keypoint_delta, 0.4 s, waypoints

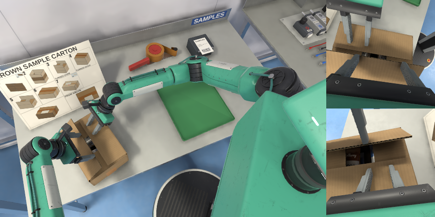R -242 929 380, -49 78 -39, -62 0 78, 40. L -250 883 282, 46 81 35, 61 0 -79, 100. Base. Camera 1051, 7 88 46, 100 -7 0

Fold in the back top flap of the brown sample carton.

R500502501501502500501502500 L506532503499502500499502500 B500500500
